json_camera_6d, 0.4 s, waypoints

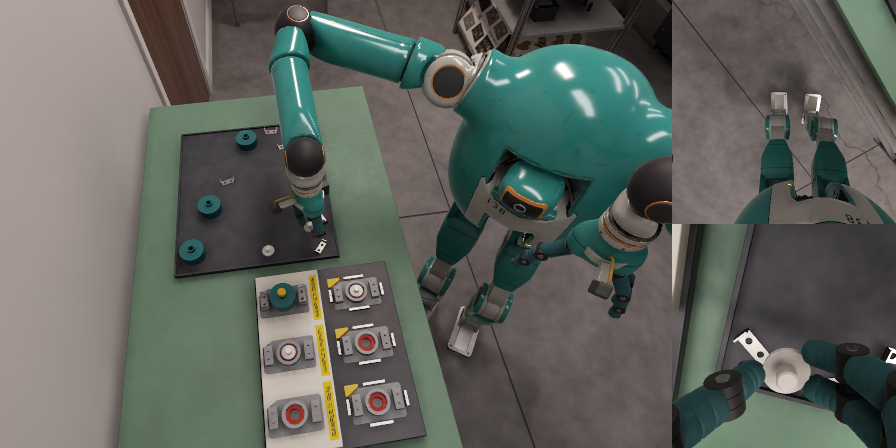R -57 3 983, -1 52 85, -48 -75 46, 21, tips 0 -20 145, 12 18 147, -12 18 146. L 353 88 666, 0 53 85, -87 -41 26, 126, tips 0 75 145, 12 -74 147, -12 -74 147. Base. Camera 916, 1 -53 -85
{"right": {"position": [-0.057, 0.003, 0.983], "rotation": [-0.879, 0.403, -0.253, -0.476, -0.751, 0.457], "gripper": 0.021, "thumb": [0.000, -0.020, 0.145], "index": [0.012, 0.018, 0.147], "middle": [-0.012, 0.018, 0.146]}, "left": {"position": [0.353, 0.088, 0.666], "rotation": [-0.488, 0.738, -0.466, -0.873, -0.415, 0.257], "gripper": 0.126, "thumb": [0.000, 0.075, 0.145], "index": [0.012, -0.074, 0.147], "middle": [-0.012, -0.074, 0.147]}, "base": [0.000, 0.000, 0.000]}

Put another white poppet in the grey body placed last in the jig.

{"right": {"position": [0.002, 0.126, 0.889], "rotation": [-0.879, 0.400, -0.259, -0.476, -0.754, 0.453], "gripper": 0.006, "thumb": [0.000, -0.016, 0.145], "index": [0.012, 0.015, 0.146], "middle": [-0.012, 0.017, 0.147]}, "left": {"position": [0.353, 0.088, 0.665], "rotation": [-0.488, 0.738, -0.467, -0.873, -0.415, 0.257], "gripper": 0.126, "thumb": [0.000, 0.075, 0.145], "index": [0.012, -0.074, 0.147], "middle": [-0.012, -0.074, 0.147]}, "base": [0.000, 0.000, 0.000]}
